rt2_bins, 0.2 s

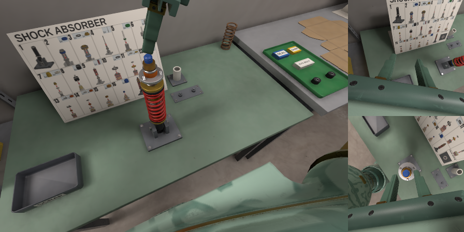R 438 -91 382, 11 31 -94, 95 -32 0, 34. L 488 295 368, 62 -33 -71, -47 -88 1, 43. Camera 163 -27 543, 50 -21 -84, -39 -92 0

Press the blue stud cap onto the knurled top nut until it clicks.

0 123 114 157 128 128 128 176 128 128 128 128 128 128 156
